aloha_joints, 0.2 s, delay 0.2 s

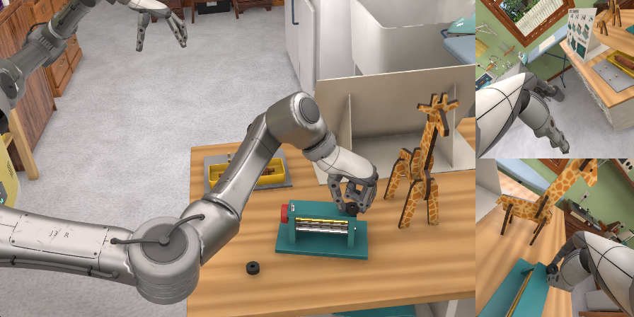R joints 71 35 -55 79 40 -90 74, 815 -168 113, 0 0 -100, 92 -40 0, 11, tips 15 31 134, 17 70 135, 7 48 68, -11 46 60. L joints 15 82 22 130 82 -96 40, 490 464 266, 0 0 -100, -100 0 0, 104, tips 9 10 133, 25 -112 135, 6 -113 135, -11 -113 131. Torso joints 642. Camera 510 -904 758, 10 83 -55, 98 -17 -8
[0.265, 1.428, 0.388, 2.261, 1.432, -1.671, 0.697, 1.00, 0.009, 0.010, 0.133, 0.025, -0.112, 0.135, 0.006, -0.113, 0.135, -0.011, -0.113, 0.131, 1.246, 0.606, -0.961, 1.380, 0.699, -1.575, 1.296, 0.11, 0.015, 0.031, 0.134, 0.017, 0.070, 0.135, 0.007, 0.048, 0.068, -0.011, 0.046, 0.060, 0.642]

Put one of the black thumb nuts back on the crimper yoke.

[0.266, 1.429, 0.387, 2.262, 1.433, -1.671, 0.699, 1.00, 0.009, 0.010, 0.133, 0.025, -0.112, 0.135, 0.006, -0.113, 0.135, -0.011, -0.113, 0.131, 1.314, 0.435, -0.952, 1.131, 0.613, -1.852, 1.689, 0.00, 0.016, 0.041, 0.132, 0.018, 0.058, 0.132, 0.007, 0.048, 0.068, -0.011, 0.046, 0.061, 0.642]
